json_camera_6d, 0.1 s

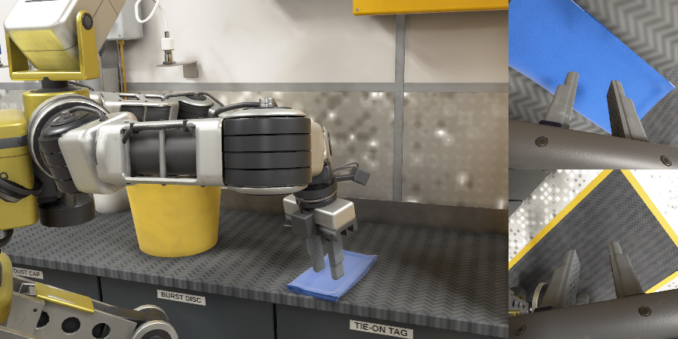R 119 157 939, 19 91 36, 63 17 -76, 31. L 176 162 1295, 23 95 21, -10 24 -97, 31. Camera 561, -4 -97 -24
{"right": {"position": [0.119, 0.157, 0.939], "rotation": [0.751, -0.369, 0.548, 0.634, 0.168, -0.755], "gripper": 0.031}, "left": {"position": [0.176, 0.162, 1.295], "rotation": [0.967, -0.203, -0.153, -0.102, 0.239, -0.966], "gripper": 0.031}}

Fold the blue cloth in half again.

{"right": {"position": [0.117, 0.159, 0.906], "rotation": [0.771, -0.344, 0.536, 0.612, 0.169, -0.772], "gripper": 0.031}, "left": {"position": [0.162, 0.170, 1.277], "rotation": [0.956, -0.109, -0.271, -0.239, 0.242, -0.940], "gripper": 0.031}}
